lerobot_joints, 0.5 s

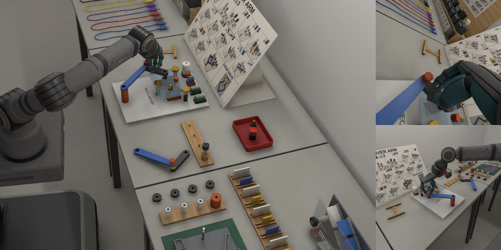R joints -128 -50 -88 97 -41 51 -15, 496 161 75, 1 0 -100, 56 83 0, 12, tips 13 25 104, 18 50 105, 4 50 105. Torso joints 345. Camera 353 -1159 1134, 14 69 -71, 99 -16 4
{"j1.pos": -127.7, "j2.pos": -49.7, "j3.pos": -87.8, "j4.pos": 97.3, "j5.pos": -41.0, "j6.pos": 50.7, "j7.pos": -14.9, "grip.pos": 15, "thumb_x.pos": 12.7, "thumb_y.pos": 25.3, "thumb_z.pos": 104.0, "index_x.pos": 17.6, "index_y.pos": 49.8, "index_z.pos": 105.0, "middle_x.pos": 3.6, "middle_y.pos": 49.8, "middle_z.pos": 105.1, "t1.pos": 345.4}

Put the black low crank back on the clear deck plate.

{"j1.pos": -127.5, "j2.pos": -49.7, "j3.pos": -87.8, "j4.pos": 97.6, "j5.pos": -41.0, "j6.pos": 50.5, "j7.pos": -14.9, "grip.pos": 1, "thumb_x.pos": 15.5, "thumb_y.pos": 55.1, "thumb_z.pos": 90.1, "index_x.pos": 16.4, "index_y.pos": 30.0, "index_z.pos": 95.7, "middle_x.pos": 4.3, "middle_y.pos": 39.1, "middle_z.pos": 99.7, "t1.pos": 345.4}
